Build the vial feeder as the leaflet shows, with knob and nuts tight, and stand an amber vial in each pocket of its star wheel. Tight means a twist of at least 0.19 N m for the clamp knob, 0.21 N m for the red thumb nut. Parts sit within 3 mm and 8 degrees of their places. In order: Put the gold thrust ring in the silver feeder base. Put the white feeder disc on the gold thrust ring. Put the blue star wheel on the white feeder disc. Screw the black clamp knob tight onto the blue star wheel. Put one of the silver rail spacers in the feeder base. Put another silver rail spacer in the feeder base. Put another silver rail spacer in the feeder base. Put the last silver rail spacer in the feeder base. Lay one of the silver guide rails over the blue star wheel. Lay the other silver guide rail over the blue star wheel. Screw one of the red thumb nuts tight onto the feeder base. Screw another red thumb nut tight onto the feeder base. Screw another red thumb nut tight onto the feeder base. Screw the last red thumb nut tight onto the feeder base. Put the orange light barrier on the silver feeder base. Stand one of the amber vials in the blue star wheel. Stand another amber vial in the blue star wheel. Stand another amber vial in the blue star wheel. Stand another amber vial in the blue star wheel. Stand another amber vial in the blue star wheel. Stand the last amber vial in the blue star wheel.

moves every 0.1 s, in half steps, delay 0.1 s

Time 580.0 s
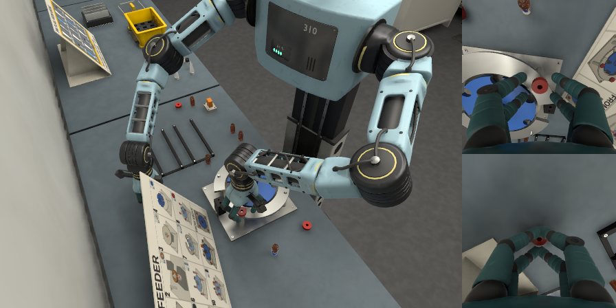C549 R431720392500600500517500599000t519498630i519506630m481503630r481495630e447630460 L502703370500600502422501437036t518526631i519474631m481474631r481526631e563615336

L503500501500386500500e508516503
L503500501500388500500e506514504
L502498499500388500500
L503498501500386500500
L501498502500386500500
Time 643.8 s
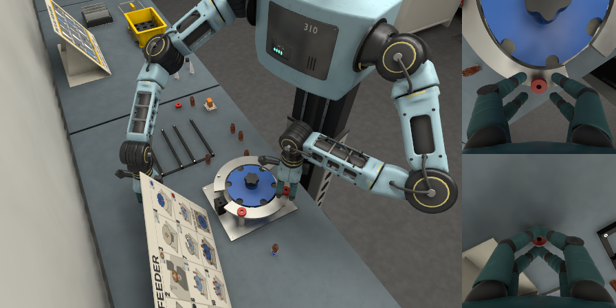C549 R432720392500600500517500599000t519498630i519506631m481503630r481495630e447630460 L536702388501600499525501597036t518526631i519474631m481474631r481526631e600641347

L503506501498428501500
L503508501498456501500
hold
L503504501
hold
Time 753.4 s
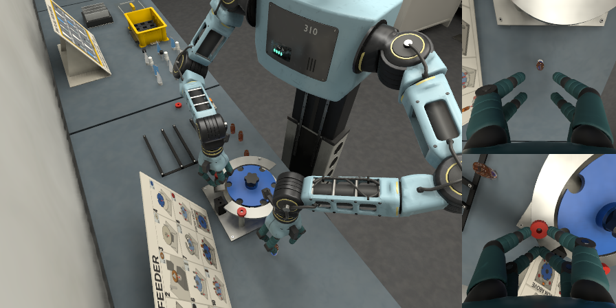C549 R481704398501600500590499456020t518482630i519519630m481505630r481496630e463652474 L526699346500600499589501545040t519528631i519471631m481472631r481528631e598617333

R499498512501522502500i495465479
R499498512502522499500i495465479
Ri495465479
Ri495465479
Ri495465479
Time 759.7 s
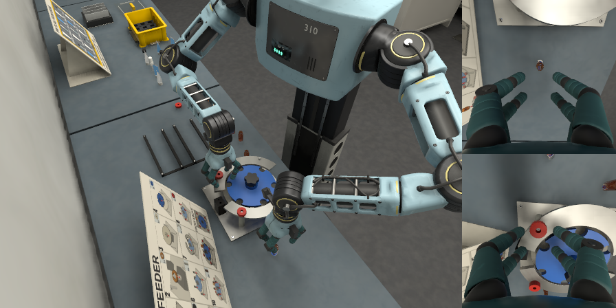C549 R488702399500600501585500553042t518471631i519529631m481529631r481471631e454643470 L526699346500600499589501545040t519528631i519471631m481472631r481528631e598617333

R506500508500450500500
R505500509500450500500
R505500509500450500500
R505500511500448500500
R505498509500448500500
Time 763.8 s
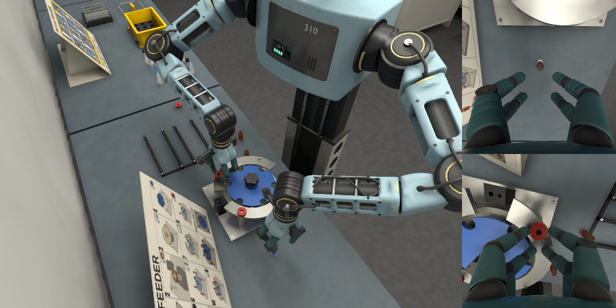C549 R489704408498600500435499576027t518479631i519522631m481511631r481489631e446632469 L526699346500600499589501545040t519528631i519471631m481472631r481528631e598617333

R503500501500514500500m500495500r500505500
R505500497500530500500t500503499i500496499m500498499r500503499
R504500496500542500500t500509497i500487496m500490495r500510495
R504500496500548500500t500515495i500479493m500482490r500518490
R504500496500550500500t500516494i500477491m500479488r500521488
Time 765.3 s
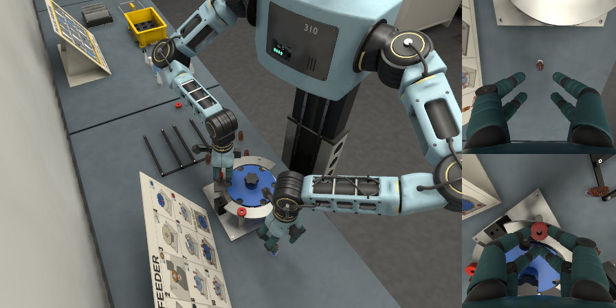C549 R490704403499600501512499599021t518482630i519519631m481505630r481495630e450638468 L526699346500600499589501545040t519528631i519471631m481472631r481528631e598617333

R499500494498552501500
R497500495500552500500
R497500495500552500500
R497500495500552500500
R497500495500550500500
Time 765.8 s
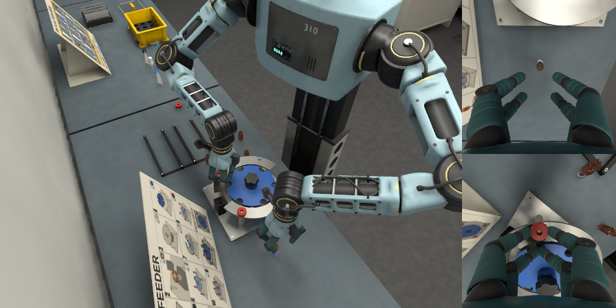C549 R489704401499600501545499589021t518482630i519519631m481505630r481495630e452641469 L526699346500600498589501545040t519528631i519471631m481472631r481528631e598617333

R496500496498542501500
R496500497498532501500
R499500498498524501500
R501500502500498500500
hold
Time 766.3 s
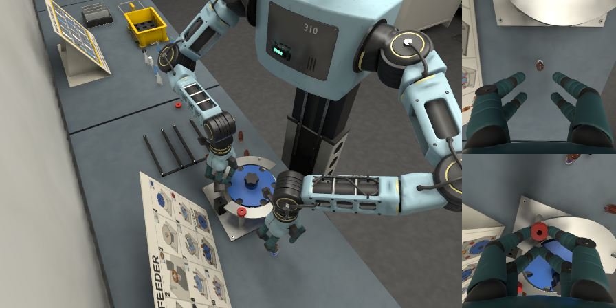C549 R488704400499600501567500574021t517482630i519520631m481505630r481495630e453643469 L526699346500600498589501545040t519528631i519471631m481472631r481528631e598617333

hold
Rt501513495i499477490
hold
Rt501516494i499474488m500478486r500522486
R501498502t501522490i499465480m500469478r500530478
Rt501523489i499464479m500468477r500531477
Ri499464479r500531477
Ri499464479
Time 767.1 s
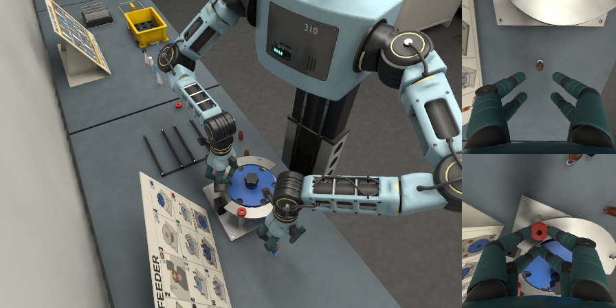C549 R489704400499600502564499577020t518482630i519519631m481505630r481495630e453642469 L526699346500600499589501545040t519528631i519471631m481472631r481528631e598617333

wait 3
R501496502
hold
hold
R500496500500512500500
R499496498500522500500i499464479
Ri499464479
R500496500500514500500i499464479
Ri499464479
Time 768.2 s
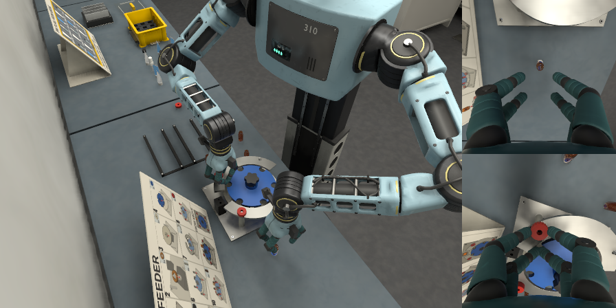C549 R488704400500600502569499572021t518482630i519519631m481505630r481495630e454643469 L526699346500600499589501545040t519528631i519471631m481472631r481528631e598617333

Ri499463479
Ri499463479
Ri499463479
R501496502499504503500i499464479
R500496500499514503500i499463479
R497496499501522502500i499463479
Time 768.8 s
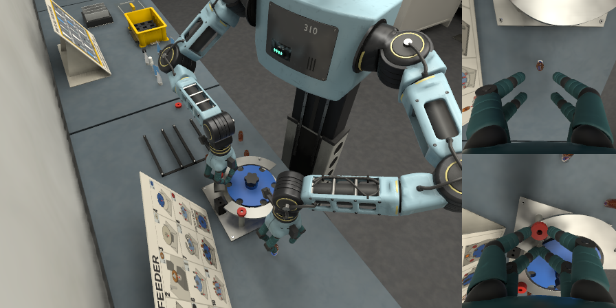C549 R488704400500600501571499570021t518482630i519519631m481505630r481495630e454643469 L526699346500600499589501545040t519528631i519471631m481472631r481528631e598617333

R497496499500522500500i499463479
R499496498i499464479
Ri499464479
R500496500t501522490i499463479
Ri498463479
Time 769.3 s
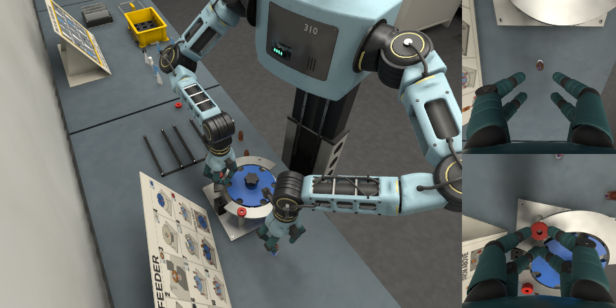C549 R488704399500600502578499563021t518482630i519519631m481505630r481495630e454644469 L526699346500600498589501545040t519528631i519471631m481472631r481528631e598617333

Ri498463479
Ri498463479
R499496498500512500500i498463479
R497496499500522500500i498463478
R497496499500522500500i498463478
Ri498463478
Ri498463478
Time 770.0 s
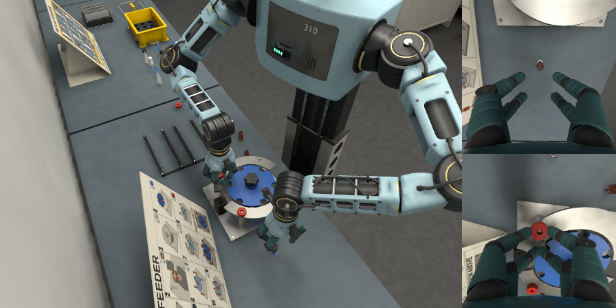C549 R487704399501600502582499557021t518482630i519519631m481505630r481495630e455644470 L526699346500600499589501545040t519528631i519471631m481472631r481528631e598617333

Ri498463478
Ri498463478
Ri498463478
Rt501517493i499471485m500475484r500525484
Rt500506498i499489496m500491495r500509495
Rt500499500i500501500m500501500r500499500
Rt500497500i500503500m500503500r500497500
Rt500495500i500504500m500505500r500495500
Rt501487500i500511499m500520500r500481500
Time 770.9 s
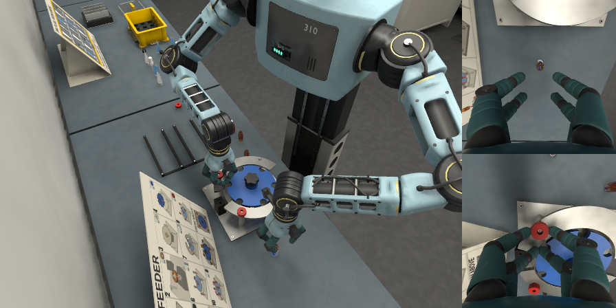C549 R487704399500600501584499555025t518481630i519522631m481507630r481493630e455644470 L526699346500600499589501545040t519528631i519471631m481472631r481528631e598617333

R501500502t501490501i500511500m500519501r500481501
Rt500496501i500505500m500516501
Ri500499500m500508500r500492500
Rt500502500r500496500
Ri500497500
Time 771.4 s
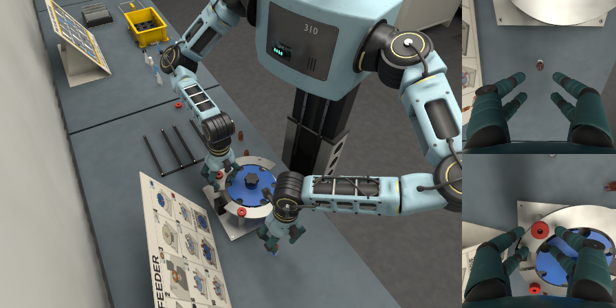C549 R487704399500600502584499554044t518471631i519531631m481526631r481474631e455644470 L526699346500600499589501545040t519528631i519471631m481472631r481528631e598617333

R501498502
R501494502
R499484503
R499476503
R499478503
R499484503
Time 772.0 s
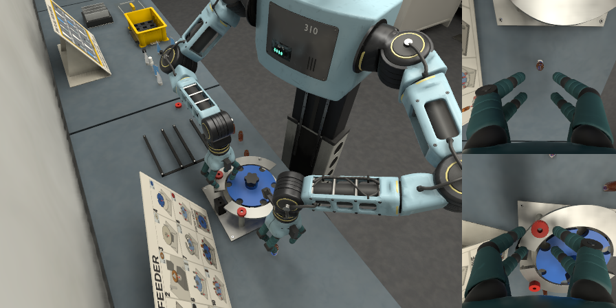C549 R487702399500600502584499554040t519472631i519528631m481528631r481472631e454644470 L526699346500600499589501545040t519528631i519471631m481472631r481528631e598617333

hold
hold
hold
hold
R497488508501496502500t500503499i500496499m500496499r500505499
R495476516499490503500t500511497i500483496m500483496r500517496
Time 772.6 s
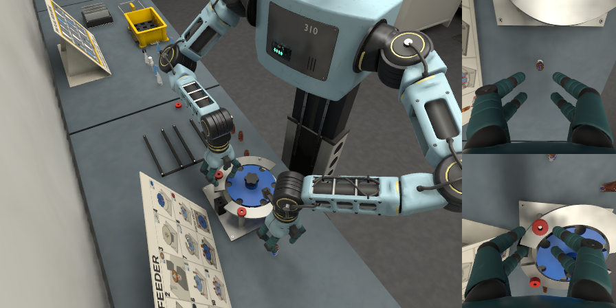C549 R487700399500600502584499554040t519472631i519528631m481528631r481472631e454643469 L526699346500600499589501545040t519528631i519471631m481472631r481528631e598617333

R485466532499482503500t500505499i500493499m500493499r500507499
R475466553500474500500t500513497i500481494m500481494r500519494
R458474577500466500500t500496502i500507502m500507502r500493502
R447486599500460500500
R436494613500458500500
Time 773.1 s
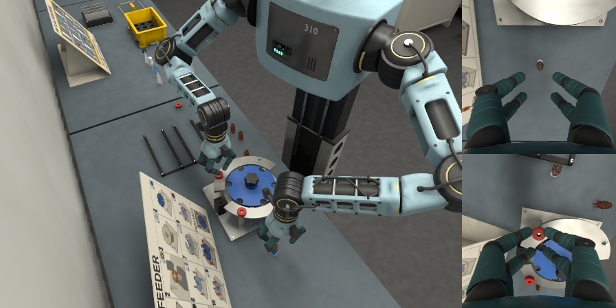C549 R484695406499600501577500564014t519483629i519513628m481513628r481487628e450640476 L526699346500600499589501545040t519528631i519471631m481472631r481528631e598617333

R431498620502456499500
R428500624502456499500
R424502626502456499500t500499500
R425504627502456499500r500499500
R425506627501456502500
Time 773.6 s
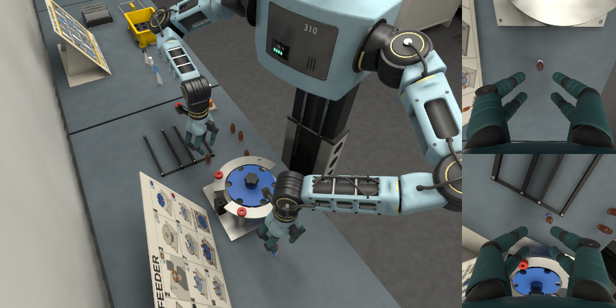C549 R471694428499600500555500584033t519475631i519525631m481525631r481476631e445626501 L526699346500600499589501545040t519528631i519471631m481472631r481528631e598617333

R428502628501456502500
R430500627501456502500
R438502625502456499500
R447506625502456499500
R458508629500458500500
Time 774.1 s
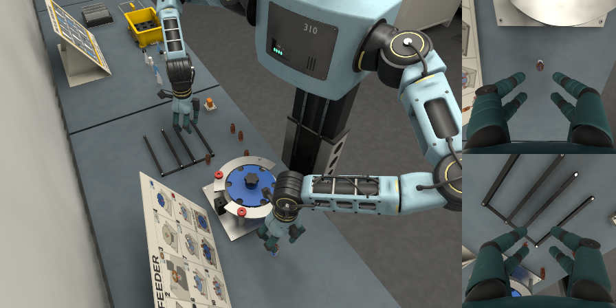C549 R457695454499600500527500596034t519475631i519525631m481525631r481475631e450605523 L526699346500600499589501545040t519528631i519471631m481472631r481528631e598617333

R462510633501458502500
R464506637501458502500
R461504641501458502500e550416528
R460504639500458500500
R459504635500458500500
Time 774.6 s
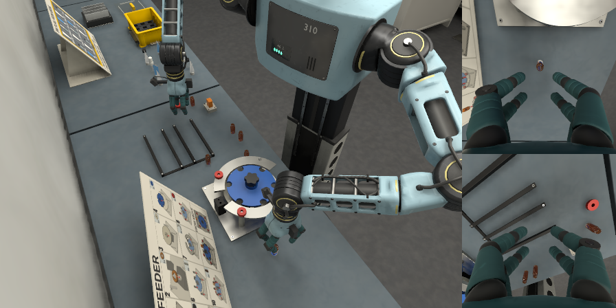C549 R449697480499600500499500600034t519475631i519525631m481525631r481475631e459585532 L526699346500600499589501545040t519528631i519471631m481472631r481528631e597617333

R458510633500458500500
R457518627501458502500
R466536605501464502500
R476552581501472502500
R489564555
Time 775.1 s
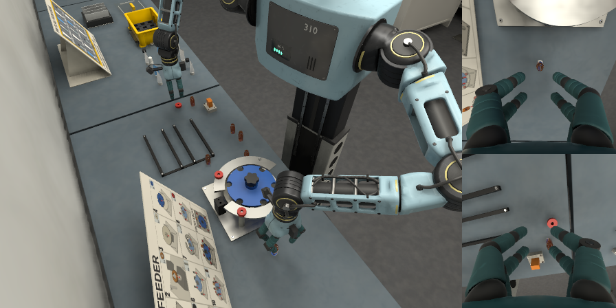C549 R440700506499600499471500596034t519475631i519525631m481525631r481475631e464577533 L526699346500600498589501545040t519528631i519471631m481472631r481528631e597617333

R497564538501488502500
R501554524
R503540514
R502524508
hold
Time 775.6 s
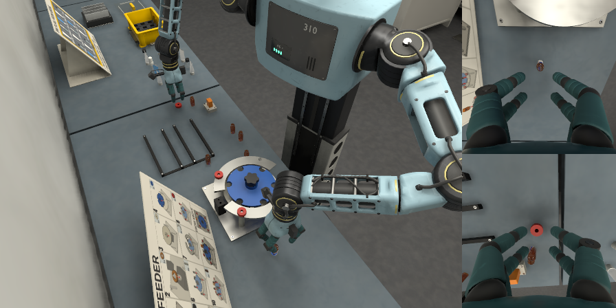C549 R439712514499600499463500593034t519475631i519525631m481525631r481475631e459584532 L526699346500600498589501545040t519528631i519471631m481472631r481528631e597617333

hold
hold
hold
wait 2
R504498498
hold
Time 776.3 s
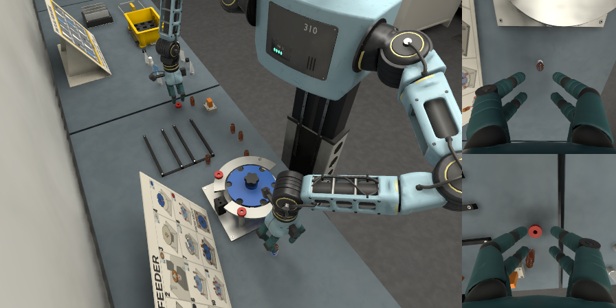C549 R439713514498600500463500593034t519475631i519525631m481525631r481475631e459586532 L526699346500600498589501545040t519528631i519471631m481472631r481528631e597617333

hold
hold
R504500498
R504504498
R504506496
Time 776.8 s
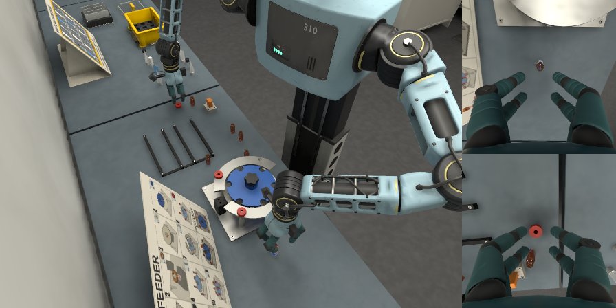C549 R439713514498600500463500593034t519475631i519525631m481525631r481475631e459586532 L526699346500600498589501545040t519528631i519471631m481472631r481528631e597617333

R504510496
R504510494
R504512496
R504512496
R504512498
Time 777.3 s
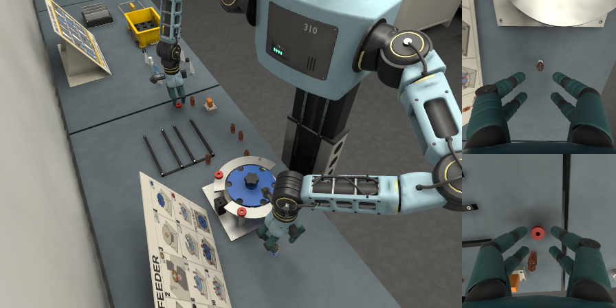C549 R439715513498600500463500593034t519475631i519525631m481525631r481475631e458587531 L526699346500600498589501545040t519528631i519471631m481472631r481528631e597617333

R504514498
R502514499
R502514499
R502514499
R503516501
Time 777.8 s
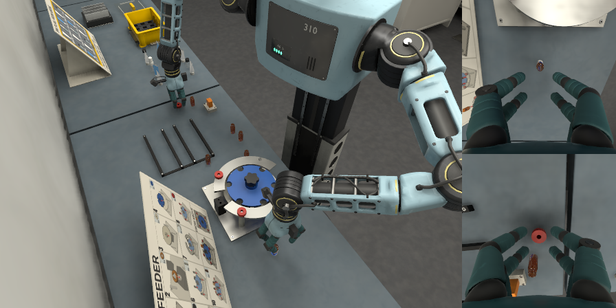C549 R439718512498600499463500593034t519475631i519525631m481525631r481475631e457590531 L526699346500600498589501545040t519528631i519471631m481472631r481528631e597617333

R503516501
R503514501
R504512498
R502508499
R502506499
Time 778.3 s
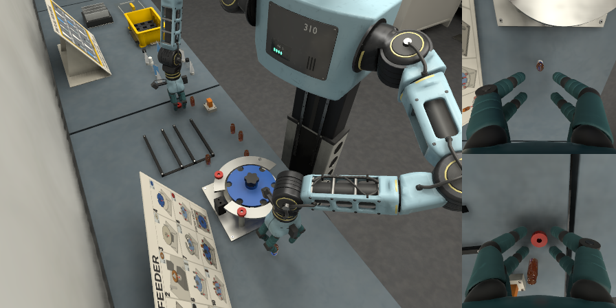C549 R440721512498600499463500593034t519475631i519525631m481525631r481475631e456593530 L526699346500600498589501545040t519528631i519471631m481472631r481528631e597617333

R502506499
hold
R503504501
hold
R503502501
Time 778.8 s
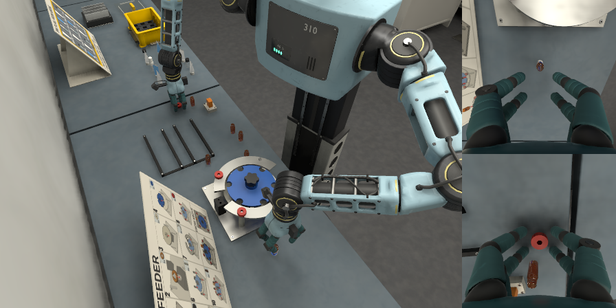C549 R440723512498600500463500593034t519475631i519525631m481525631r481475631e456594530 L526699346500600498589501545040t519528631i519471631m481472631r481528631e597617333

hold
hold
hold
Rt500505500i500495500m500495500r500505500
hold
Rt500505500r500505500
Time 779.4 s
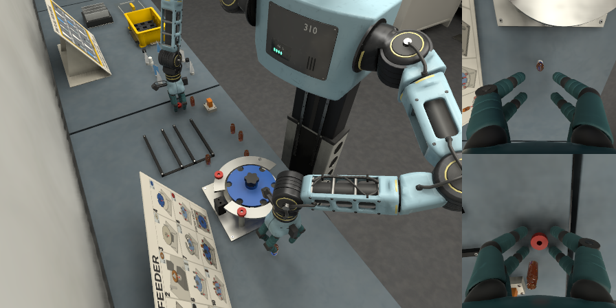C549 R440723512498600500463500593030t519477631i519523631m481523631r481477631e456594530 L526699346500600498589501545040t519528631i519471631m481472631r481528631e597617333

Rt500505500i500495500m500495500r500505500
Rt500505500i500496500m500495500r500505500
Rt500505500i500496500r500505500
Rt500505500i500496500m500495500r500505500
Rt500505500i500496500m500495500r500505500
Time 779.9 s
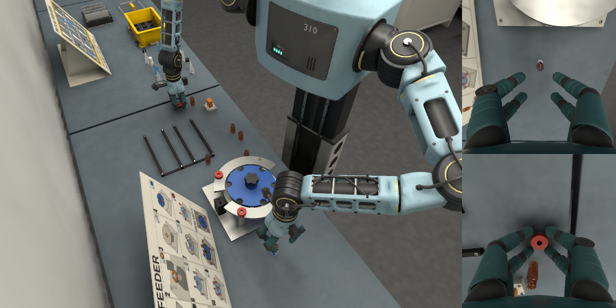C549 R440723512498600500463500593016t519485631i519517631m481516631r481484631e456594530 L526699346500600498589501545040t519528631i519471631m481472631r481528631e597617333

Rt500505500i500496500m500495500r500505500
Rt500505500i500496500m500495500r500505500
Rt500505500i500496500m500495500r500505500
Rt500505500i500496500m500495500r500505500
Rt500505500i500496500m500495500r500505500
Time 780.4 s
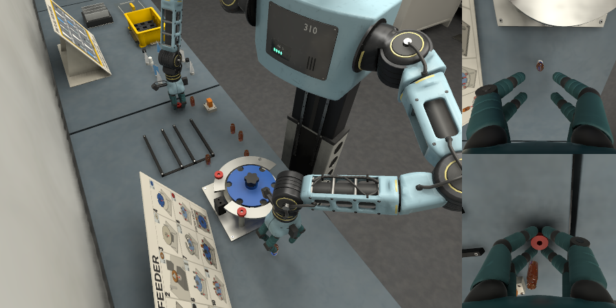C549 R440723512498600500463500593004t519491631i519512631m481510631r481490631e456594530 L526699346500600498589501545040t519528631i519471631m481472631r481528631e597617333

Ri500501500m500494500r500505500
Rt500504498i500495498m500495498r500505498
Rt500508496i500490496m500489495r500510495
Rt500510495i500484494m500484492r500514493
Rt499509496m500485493
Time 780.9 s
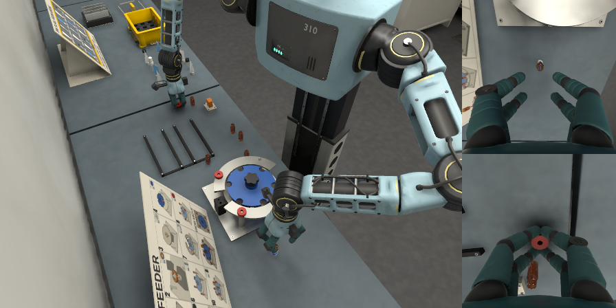C549 R440723512498600500463500593000t519495631i519509630m481508631r481495631e456594530 L526699346500600498589501545040t519528631i519471631m481472631r481528631e597617333

hold
hold
R503496501
R503492501
R501486502
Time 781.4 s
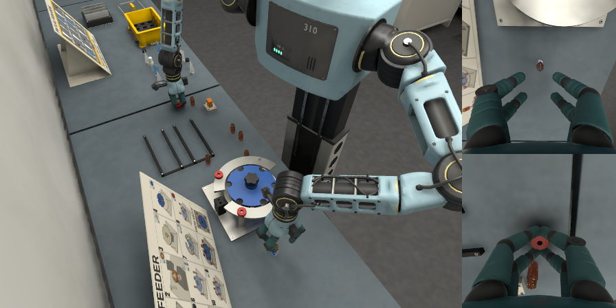C549 R440723512498600500463500593000t519495631i519507630m481507631r481496630e456594530 L526699346500600498589501545040t519528631i519471631m481472631r481528631e597617333

R500484500
R502486499
hold
hold
hold
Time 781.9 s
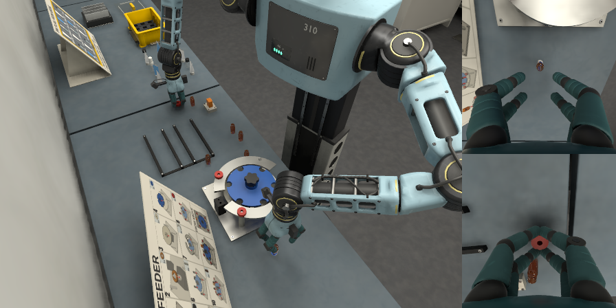C549 R439721512498600500463500593000t519495631i519507630m481507631r481496630e456592530 L526699346500600498589501545040t519528631i519471631m481472631r481528631e597617333

R503498501
hold
R503496501
R501484497500496500500
R501466493502492499500
R502442486502486499500
R501424479502482499500
R506416472500474500500
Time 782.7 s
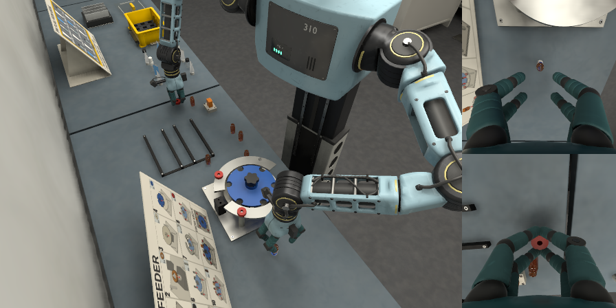C549 R439717511498600500460499592000t519495631i519507630m481507631r481496630e457589531 L526699346500600498589501545040t519528631i519471631m481472631r481528631e597617333

R511420463500468500500e530446510
R520440452499462498500
R528462441499456498500
R535480433499454498500
R535488428500452500500
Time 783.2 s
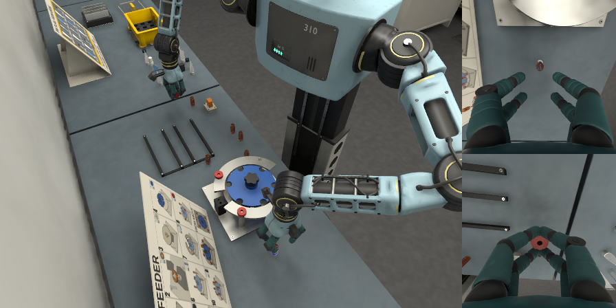C549 R441703504499600500441499581000t519496631i519507630m481507631r481496630e462579532 L526699346500600498589501546040t519528631i519471631m481472631r481528631e597617333

R537490427500452500500
R537488427500452500500
R538488429500452500500
R538488429500454500500
R535490428500454500500
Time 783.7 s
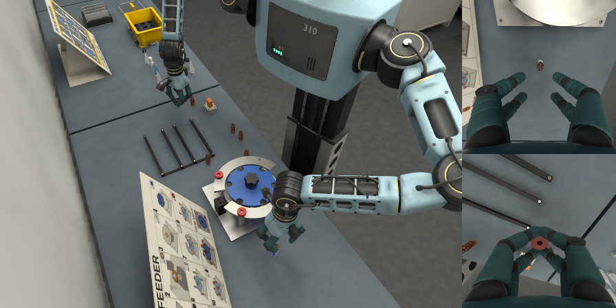C549 R447701490499600500418499558000t519496631i519507630m481507631r481496630e460582532 L526699346500600498589501545040t519528631i519471631m481472631r481528631e597617333

R533490427498454501500
R531492428497452499500
R535492427497452499500
R537492427499452498500
R537492427500452500500
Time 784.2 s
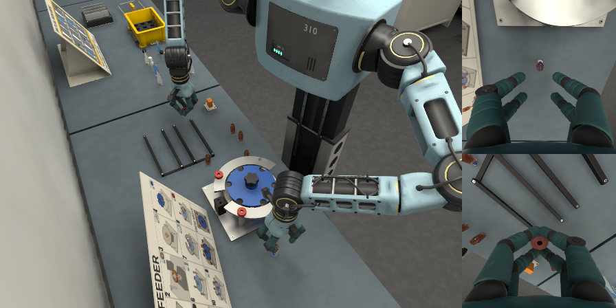C549 R453699478499600500405499532000t519496631i519507630m481507631r481496630e456589530 L526699346500600498589501545040t519528631i519471631m481472631r481528631e597617333

R535490428500454500500
R535490428498454501500
R536490435498454501500
R540490442498452501500
R543494452500452500500
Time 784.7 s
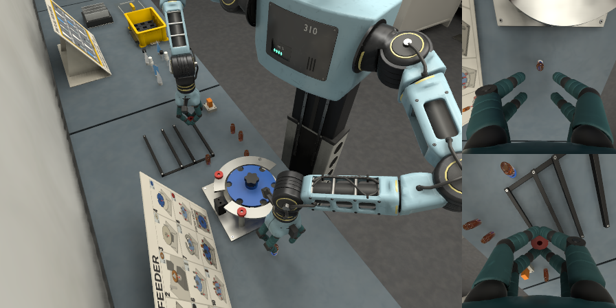C549 R459697462499600499400499497000t519496631i519507630m481507631r481496630e452601526 L526699346500600498589501545040t519528631i519471631m481472631r481528631e598617333

R546498459500452500500
R546500463500452500500
R550500466500454500500
R550498466500454500500
R550498466500454500500e490548462
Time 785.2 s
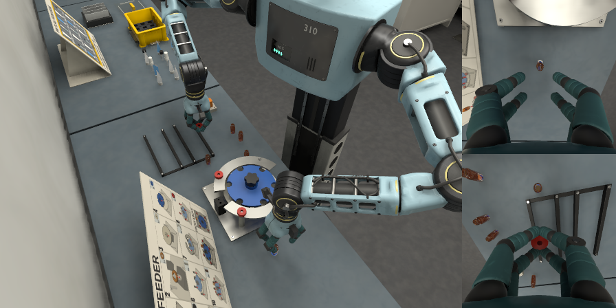C549 R467697453500600499406499465000t519496631i519507630m481507631r481496630e449612520 L526699346500600498589501545040t519528631i519471631m481472631r481528631e598617333

R549498464500452500500e491546460
R547498465500452500500
R547498465500452500500
R547500465500452500500
R547500465499452498500
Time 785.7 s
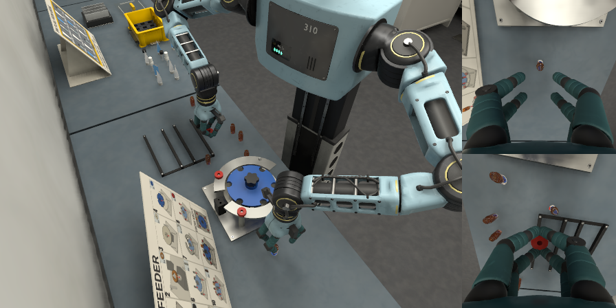C549 R476697446500600499422499437000t519496631i519507630m481507631r481496630e448621513 L526699346500600498589501545040t519528631i519471631m481472631r481528631e597617333

R547500465499452498500
R546498468499454498500
R545496466498454501500
R545496466498454501500
R545498466500452500500
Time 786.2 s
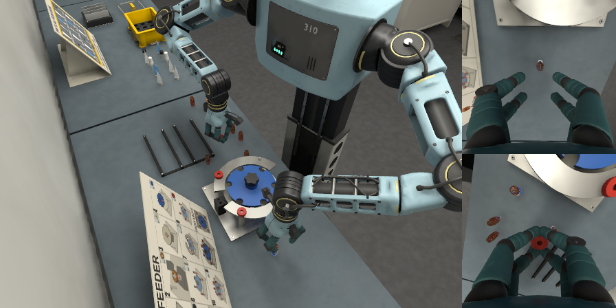C549 R485697439501600499446500416000t519496631i519507630m481507631r481496630e448630503 L526699346500600498589501545040t519528631i519471631m481472631r481528631e597617333

R545500466500452500500
R544500467500452500500
R544500467500452500500
R546498468500452500500
R551496472500454500500
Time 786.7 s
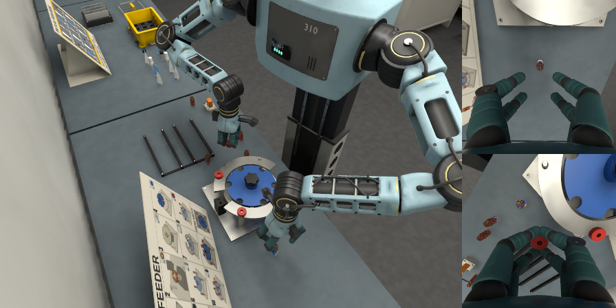C549 R493697431501600499476499403000t519496631i519507630m481507631r481496630e449637492 L526699346500600498589501545040t519528631i519471631m481472631r481528631e597617333

R554496475499454498500
R560498481499454498500
R563500484499452498500
R567502486498452501500
R568502488498452501500
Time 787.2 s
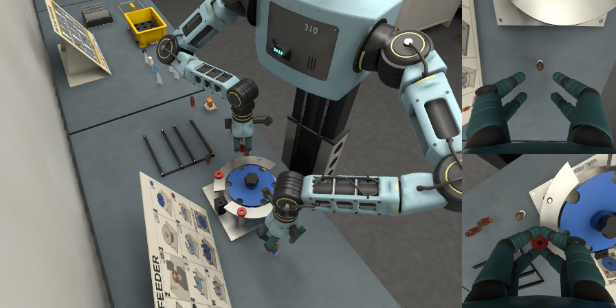C549 R503696426501600500508499400000t519496631i519507630m481507631r481496630e451641480 L526699346500600498589501545040t519528631i519471631m481472631r481528631e597617333

R564502490500456500500e513504428
R555504490499460498500e506492428
R541512493499468498500e502486438
R529518495499476498500e502488454
R517522498e503492474
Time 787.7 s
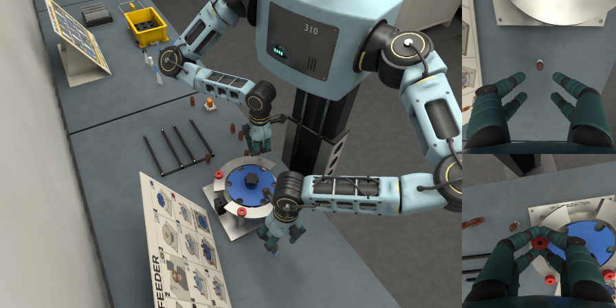C549 R515697422501600499536499407000t519496631i519507630m481507631r481496630e454643466 L526699346500600499589501545040t519528631i519471631m481472631r481528631e597617333

R509520500e503496487
R503514501500498500500e503498496
hold
hold
hold
